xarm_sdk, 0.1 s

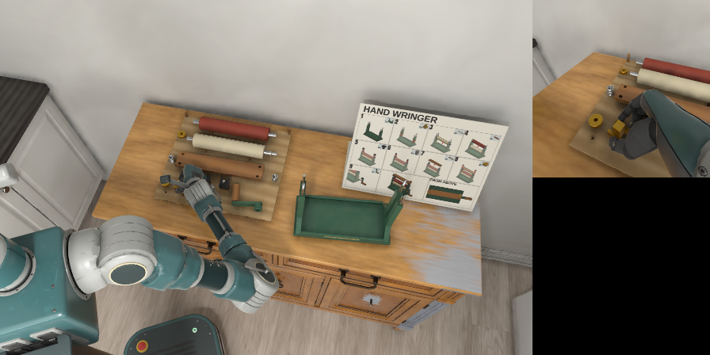R 454 -242 46, 23 49 -84, 90 -44 -1, 17, tips 15 24 125, 15 69 125, 6 44 74, -10 40 66, -22 39 59. Base. Camera -254 -348 1256, 47 -12 -88, -29 -96 -2
arm.set_servo_cartesian([453.8, -241.8, 45.8, -179.4, -32.9, 63.8])
arm.set_gripper_position(153)
arm.move_thumb(14.7, 24.0, 124.6)
arm.move_index(15.1, 69.1, 125.3)
arm.move_middle(6.5, 43.5, 74.3)
arm.move_ring(-9.6, 40.1, 66.1)
arm.move_little(-21.5, 39.3, 59.2)
base.move(0.0, 0.0, 0.0)

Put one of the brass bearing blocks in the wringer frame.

arm.set_servo_cartesian([453.8, -242.3, 45.7, -179.3, -33.0, 63.7])
arm.set_gripper_position(137)
arm.move_thumb(14.6, 27.5, 124.6)
arm.move_index(14.9, 66.8, 125.3)
arm.move_middle(6.4, 43.5, 74.3)
arm.move_ring(-9.7, 40.8, 65.8)
arm.move_little(-21.4, 39.3, 59.2)
base.move(0.0, -0.1, 0.0)
